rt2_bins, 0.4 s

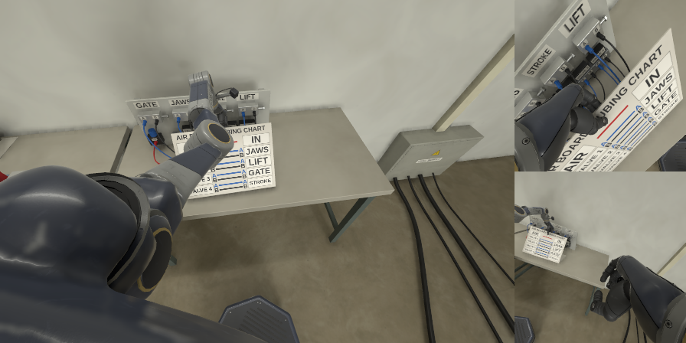R 381 -477 1433, 1 44 -90, 82 51 26, 10, tips 18 30 106, 17 65 108, 7 44 74, -10 40 66, -21 39 59. L 608 468 1097, -34 -24 -91, -86 -32 41, 0, tips 15 -39 125, 21 -55 125, 5 -51 126, -12 -48 119, -27 -51 110. Base. Head 28 52. Camera 100 33 1675, 54 29 -79, 47 -88 0

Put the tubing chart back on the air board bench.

0 128 128 128 128 128 128 230 128 128 128 128 128 128 128 128 128 128 128 128 128 128 128 128 128 128 128 128 128 205 128 139 128 128 117 128 128 117 127 128 115 130 128 114 128 128 128 128 128 128
